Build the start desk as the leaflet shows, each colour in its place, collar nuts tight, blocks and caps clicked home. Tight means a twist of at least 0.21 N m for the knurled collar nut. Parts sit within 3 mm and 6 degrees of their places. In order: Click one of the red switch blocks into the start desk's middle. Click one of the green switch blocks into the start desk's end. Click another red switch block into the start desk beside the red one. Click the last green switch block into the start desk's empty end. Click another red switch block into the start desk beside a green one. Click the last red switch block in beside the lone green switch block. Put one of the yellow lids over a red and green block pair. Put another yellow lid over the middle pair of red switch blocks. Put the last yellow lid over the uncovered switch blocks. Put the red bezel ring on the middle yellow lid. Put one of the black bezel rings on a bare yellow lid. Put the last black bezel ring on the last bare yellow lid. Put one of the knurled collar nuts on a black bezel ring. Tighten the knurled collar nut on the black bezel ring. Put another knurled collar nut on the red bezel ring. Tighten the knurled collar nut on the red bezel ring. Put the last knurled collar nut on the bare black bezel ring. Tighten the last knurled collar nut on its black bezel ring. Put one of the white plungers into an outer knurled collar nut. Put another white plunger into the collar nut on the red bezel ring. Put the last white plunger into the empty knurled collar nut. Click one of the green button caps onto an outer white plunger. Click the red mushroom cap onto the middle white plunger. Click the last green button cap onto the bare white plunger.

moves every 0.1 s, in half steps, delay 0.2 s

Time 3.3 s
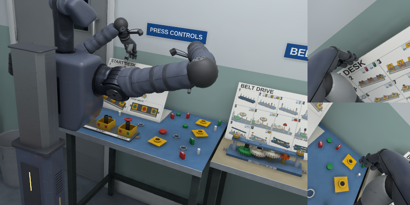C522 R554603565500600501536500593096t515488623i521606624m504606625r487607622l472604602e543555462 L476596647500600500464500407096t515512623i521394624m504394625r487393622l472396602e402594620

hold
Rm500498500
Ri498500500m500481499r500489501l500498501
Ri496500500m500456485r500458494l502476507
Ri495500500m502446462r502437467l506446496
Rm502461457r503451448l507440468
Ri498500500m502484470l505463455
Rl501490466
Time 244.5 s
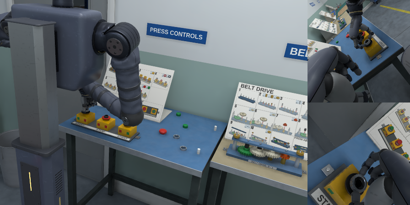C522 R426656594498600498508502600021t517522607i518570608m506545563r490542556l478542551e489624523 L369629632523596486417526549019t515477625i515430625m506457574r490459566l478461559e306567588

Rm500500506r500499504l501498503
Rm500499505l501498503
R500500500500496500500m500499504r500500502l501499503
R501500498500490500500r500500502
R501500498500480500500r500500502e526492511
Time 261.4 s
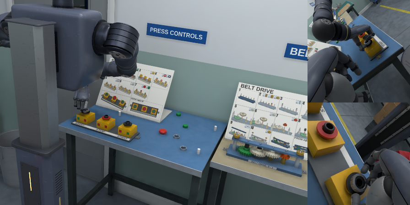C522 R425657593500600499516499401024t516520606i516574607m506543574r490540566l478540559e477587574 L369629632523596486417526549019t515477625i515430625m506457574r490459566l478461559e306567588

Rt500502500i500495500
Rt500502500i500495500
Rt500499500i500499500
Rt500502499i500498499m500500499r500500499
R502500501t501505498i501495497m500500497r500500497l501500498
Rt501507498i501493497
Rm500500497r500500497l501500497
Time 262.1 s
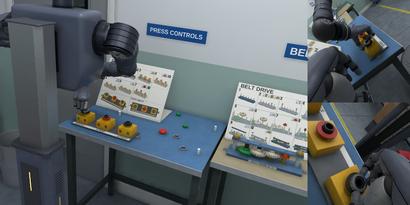C522 R425657593500600499516499401018t516523606i517568608m506543574r490540566l478540559e477587574 L369629632523596486417526549019t515477625i515430625m506457574r490459566l478461559e306567588

Rt501508498i502491497m500500497r500500497
Rm500500497r500500497l500500498
Rm500500497r500500497l500500498
Ri501491497m500500497r500500497l500500498
hold
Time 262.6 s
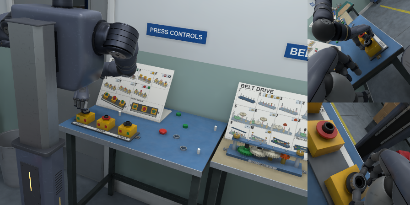C522 R425657593500600499516499401015t517525606i518567607m506543568r490540561l479540555e477587574 L369629632523596486417526549019t515477625i515430625m506457574r490459566l478461559e306567588

R503500499502504501500m500500497r500501498l500501498
R503500499502514501500
R503500499500526500500
R502500501500538500500m500501499r500501499l500501499
R502500501500544500500
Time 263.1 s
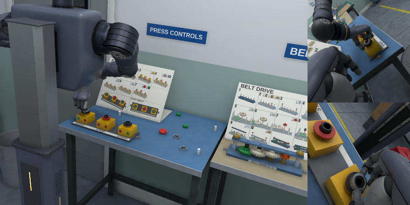C522 R425657593500600500509500400015t516525606i517567608m507543564r490540558l479541552e478588574 L369629632523596486417526549019t515477625i515430625m506457574r490459566l478461559e306567588

R503500499500546500500
R503500499500548500500m500501499r499501499
R503500499500548500500
R503500499499546502500
R503500499499546502500
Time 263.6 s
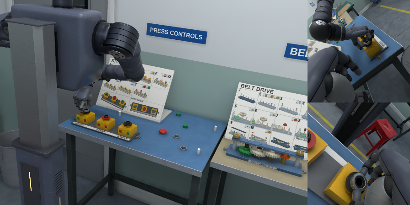C522 R425657594500600500468500405016t516525606i517567608m506545563r490542556l478542551e486591570 L369629632523596486417527549019t515477625i515430625m506457574r490459566l478461559e306567588

R503500499500548500500
R501500498500548500500
R501500498502546501500e540510476
R501500498502546501500
R501500498499546502500
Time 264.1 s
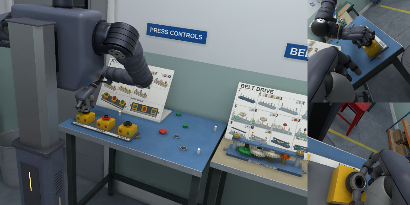C522 R425657594500600499431500428016t516525606i517567608m506545562r490542556l478542551e496596565 L369629632523596486417527549019t515477625i515430625m506457574r490459566l478461559e306567588

R501500498499546502500
R501500498500548500500
R501500498500548500500
R501500498502546501500
R502498496502546501500
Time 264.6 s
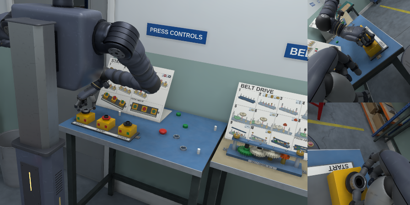C522 R425657594500600500407500464016t516525606i517567608m506545562r490542556l478542551e506599557 L369629632523596486417526549019t515477625i515430625m506457574r490459566l478461559e306567588

R502498496500546500500
R499500497499546502500
R499500497499548502500
R500498496500548500500
R500500496500546500500
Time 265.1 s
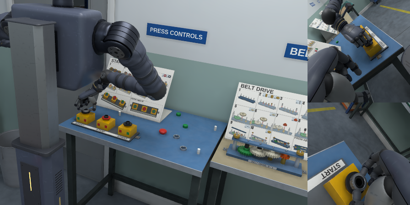C522 R426657594499600500400500507016t516525607i517567608m506545562r490542556l478542551e512603549 L369629632523596486417526549019t515477625i515430625m506457574r490459566l478461559e306567588

R499500497502546501500
R499498497502546501500
R499498497500546500500
R497500496500546500500
R497500496500548500500
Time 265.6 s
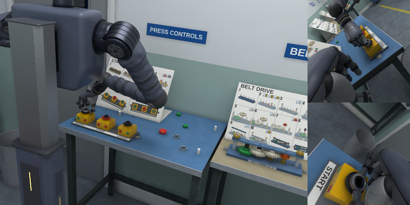C522 R426657594499600500412499548016t516525606i517567608m506545562r490542556l478542551e513609539 L370629632523596486417526549019t515477625i515430625m506457574r490459566l478461559e306567588

R497498496500548500500
R499498497501546498500
R499500497501546498500e467526469
R497500496500546500500
R497498496500546500500
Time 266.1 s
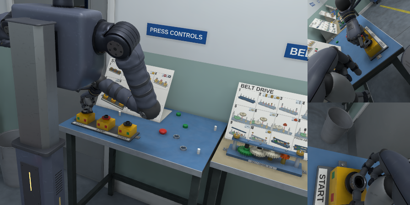C522 R427657594500600500441500581016t516526606i517567608m506545562r490542556l478542551e506617528 L369629632523596486417526549019t515477625i515430625m506457574r490459566l478461559e306567588

R497498496500546500500
R496498498500546500500
R496498498501548498500
R496498498501548498500
R496498498500546500500
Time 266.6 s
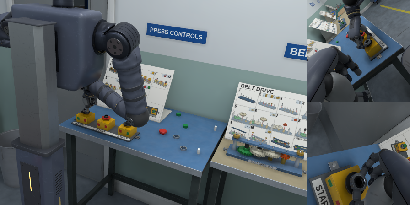C522 R427657594500600500481500598016t516526607i517567608m506545562r490542556l478542551e495623520 L370629632523596486417526549019t515477625i515430625m506457574r490459566l478461559e306567588

R496498498502546501500
R496498500501546498500e446506492
R496498500501542498500
R496498500500532500500
R496498500500520500500
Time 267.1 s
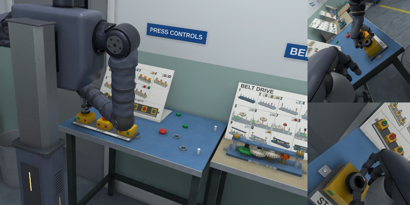C522 R427657593500600500524500597016t516526607i517567608m506545562r490542556l478542551e480626515 L370629632523596486417526549019t515477625i515430625m506457574r490459566l478461559e306567588

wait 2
Rt501505498i501493497r500501500
Rt500502499i500497499
Rt500499500i500501500r500499500
Rt500498500i500502500r500499500
Rt500496501i500503500
Rt500495501i500503500
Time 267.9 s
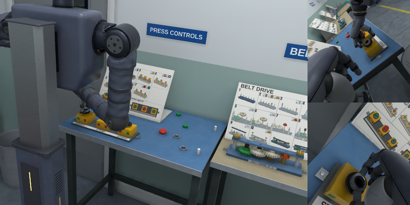C522 R426657593501600501535499594017t516525607i517568608m506545562r490542556l478542551e475626515 L369629632523596486417526549019t515477625i515430625m506457574r490459566l478461559e306567588

Rt499491500i499509499m500499505r500499504l500499501
Rt500494499i499507499m500498507l501498506
Rm500498508r500499507
Rt501500500m500500506l500499502
Rm500501504r500500504l500500502
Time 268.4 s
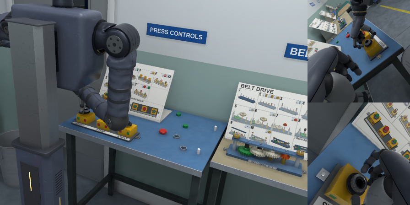C522 R426657593500600501535499594029t515516607i516577607m506544567r490540559l478540553e474626515 L369629632523596486417526549019t515477625i515430625m506457574r490459566l478461559e306567588

R500500500500494500500m500501503
R500500500500486500500r500500502
R502500501500474500500l500500502
R501498503500464500500
R501498503499454502500e558494515
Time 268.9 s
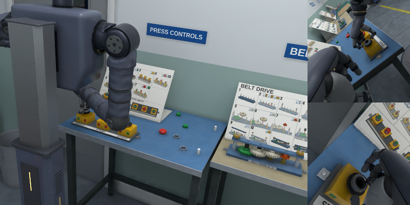C522 R426657593501600500530499595030t516516607i516578607m506544574r490540565l479539558e476626515 L369629632523596486417526549019t515477625i515430625m506457574r490459566l478461559e306567588

R500500500499446502500
R500500500500444500500
R500498500502444501500
R501498503499444502500
R501500503499444502500e563472538
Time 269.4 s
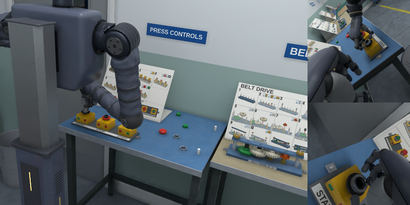C522 R426657593501600500486500599030t516516607i516578607m506544574r490540566l478539560e490624519 L369629632523596486417526549019t515477625i515430625m506457574r490459566l478461559e306567588

R499500502499444502500
R500500500499444502500
R500500500500444500500
R500500500500444500500
R500500500499444502500
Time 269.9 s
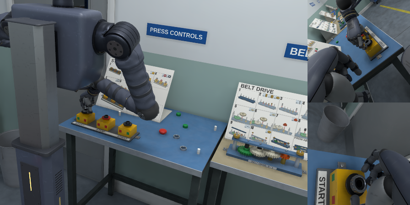C522 R426657594500600500437500578030t516516607i516578607m506544574r490540566l478539560e506617529 L369629632523596486417526549019t515477625i515430625m506457574r490459566l478461559e306567588

R500500500499444502500
R499500502499444502500
R499500502497444501500
R498500499498444499500
R498500499500442500500
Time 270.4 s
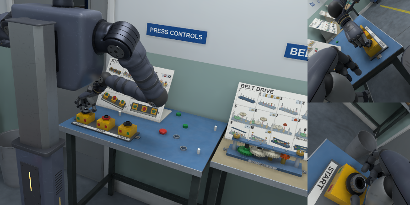C522 R426657594500600501406499535030t516516607i516578607m506544574r490540566l478539560e514607542 L369629632523596486417526549019t515477625i515430625m506457574r490459566l478461559e306567588

R500500500499442502500
R498500499499444502500
R498500499500444500500
R498500499500444500500
R499500497500444500500
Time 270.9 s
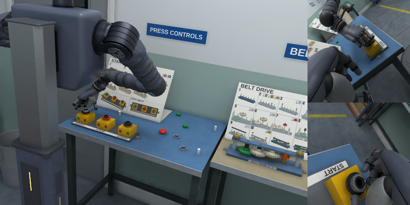C522 R425657594499600500402499482030t516516607i516578607m506544574r490540566l478539560e511600554 L369629632523596486417526549019t515477625i515430625m506457574r490459566l478461559e306567588

R499498497500444500500
R500500500500444500500
R500500500500444500500
R499500497501444498500
R499500497501444498500
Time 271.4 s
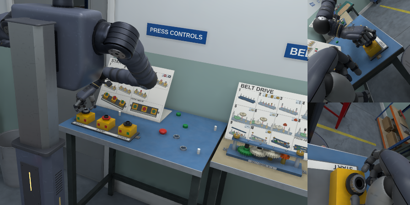C522 R425657594499600500425499434030t516516607i516578607m506544574r490540566l478539560e500596563 L369629632523596486417526549019t515477625i515430625m506457574r490459566l478461559e306567588

R500500500500444500500
R500500500500444500500
R501500498501444498500
R501500498501446498500
R500500500498452499500e462480516
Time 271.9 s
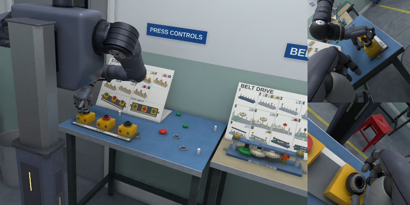C522 R425657593499600500470499405030t516516607i516578607m506544574r490540566l478539560e488591570 L369629632523596486417526549019t515477625i515430625m506457574r490459566l478461559e306567588

R500500500498460499500
R503500499500470500500
R501500498500480500500
R501500498501490498500
hold
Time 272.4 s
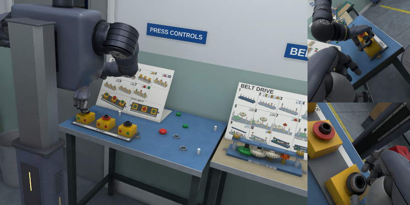C522 R425657593500600499511499401030t516516607i516578607m506544574r490540566l478539560e479587574 L369629632523596486417526549019t515477625i515430625m506457574r490459566l478461559e306567588

hold
Rt500502499i500496500
Rt500504499i500495500
Rt501506499i501495500
Ri501495500
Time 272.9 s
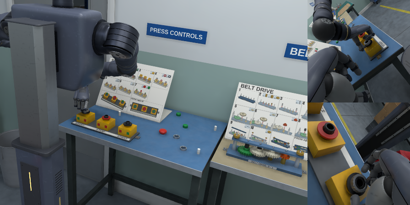C522 R425657593500600500516500401028t516517607i516576607m506544574r490540566l478539560e478587574 L369629632523596486417526549019t515477625i515430625m506457574r490459566l478461559e306567588

Ri501495500
Ri500495500
Rt500501500i500495500
Rt500503500i500500501
Rt500501500i500499500
Rt500504499i501496498m500500498r500501498l501500498
